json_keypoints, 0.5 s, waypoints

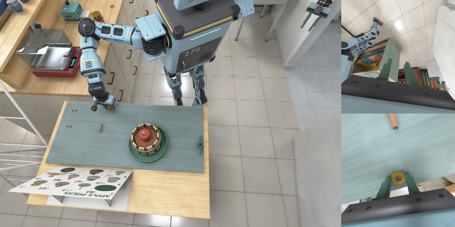R 69 -603 28, 0 0 -100, -59 -81 0, 37. L 234 640 248, 20 -44 -88, 92 38 2, 34. Base. Camera 765 -473 1051, -43 16 -89, 44 90 -4
{"right": {"points": [68.8, -602.9, 148.1, 85.6, -580.1, 28.1, 52.3, -626.2, 28.2]}, "left": {"points": [210.0, 692.7, 353.1, 258.8, 650.1, 248.5, 209.1, 629.5, 247.6]}, "base": [0.0, 0.0, 0.000]}

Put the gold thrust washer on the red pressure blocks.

{"right": {"points": [125.4, -575.9, 222.7, 132.6, -568.3, 102.8, 118.3, -583.0, 102.7]}, "left": {"points": [209.9, 692.9, 353.3, 258.8, 650.3, 248.8, 209.0, 629.7, 247.8]}, "base": [0.2, 0.0, 0.000]}
